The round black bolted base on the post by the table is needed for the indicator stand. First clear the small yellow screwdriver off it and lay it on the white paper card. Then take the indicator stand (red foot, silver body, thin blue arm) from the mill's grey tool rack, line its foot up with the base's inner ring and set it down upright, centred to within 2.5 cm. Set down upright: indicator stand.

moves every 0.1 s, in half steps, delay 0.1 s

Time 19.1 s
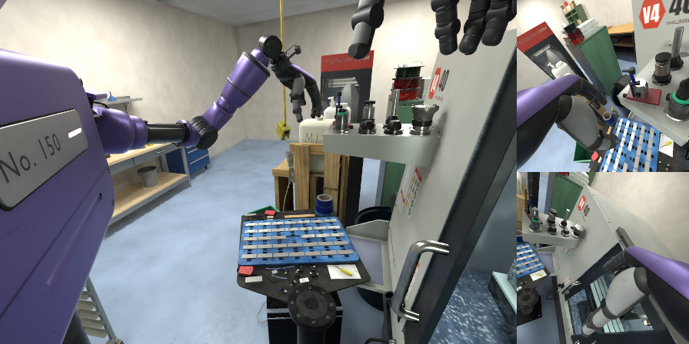C522 R560490350500600500594500535168t526482716i537682718m507683719r478684713l451681680e531442216 L557538525513598487428500431100t526481718i541355719m511355719r482430615l462431605e430546505

L546404485
L555410474502500492500
L565424460502500490500
L569440450
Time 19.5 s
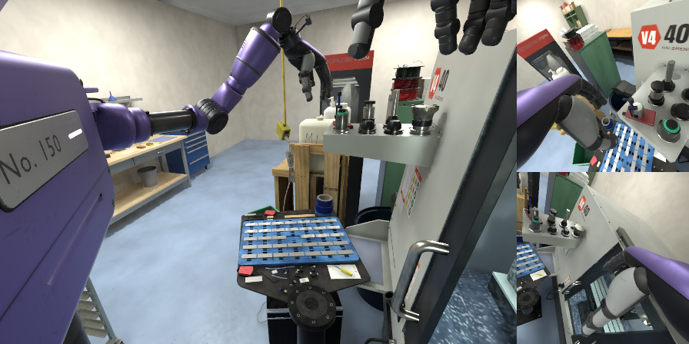C522 R560489350500600500594500535168t526481716i537682718m507683719r478684713l451681680e531442217 L568517522513598484427498431100t526481718i541355719m511355719r482430615l462431605e444528499

L566464444504500492500
L560482442502500492500
L547498451502500492500
L535502461502500492500
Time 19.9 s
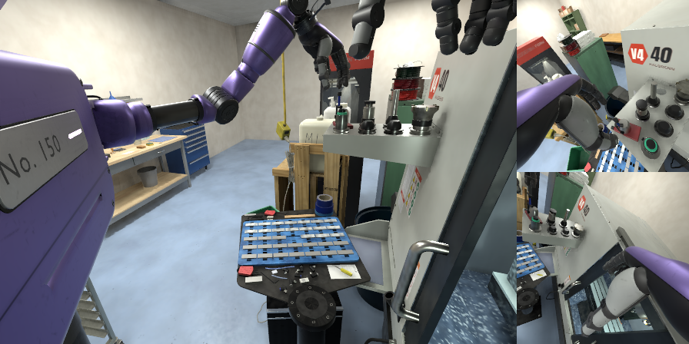C522 R560490349500600500594500535168t526481716i537682718m507683719r478684713l451681680e531442217 L583507511515597482427499432100t526481718i541355719m511355719r482430615l462431605e456518489

L521506473
L510506484
L502502492
hold
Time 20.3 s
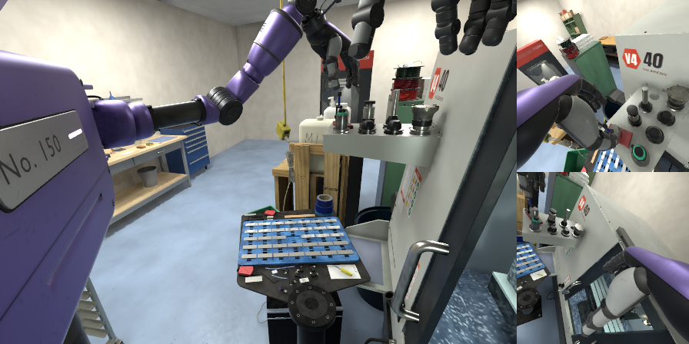C522 R560490350500600500594500535168t526482716i537682718m507683719r478684713l451681680e531442217 L589508505517597483427501432100t526481718i541355719m511355719r482430615l462431605e459519486

hold
hold
hold
hold
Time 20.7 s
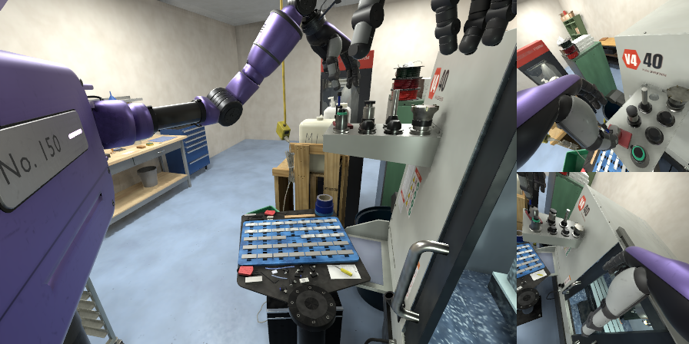C522 R560489350500600500594500535168t526481716i537682718m507683719r478684713l451681680e531442217 L589508505518597483427502432100t526481718i541355719m511355719r482430615l462431605e459520486

L496498496
hold
hold
L496498498t500497500i500501500m500501500
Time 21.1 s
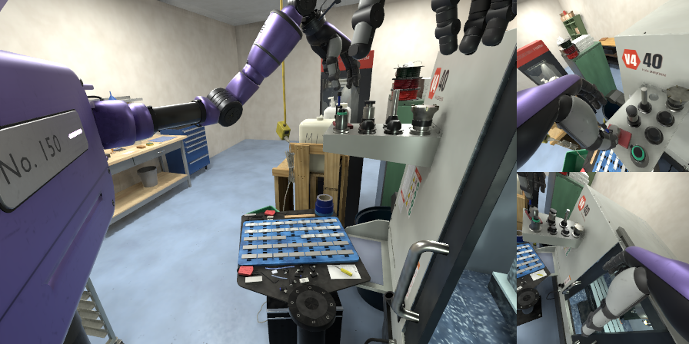C522 R560490350500600500594500535168t526482716i537682718m507683719r478684713l451681680e531442216 L589508504518597483427502432100t526481718i541355719m511355719r482430615l462431605e459520486

L496508500t500489500i500509500m500509500
L496520502t500487500i500512500m500512500
L496544502498502500500t500490500i500512500m500512500
L496562502t500499500i500501500m500501500r500500499l501500499
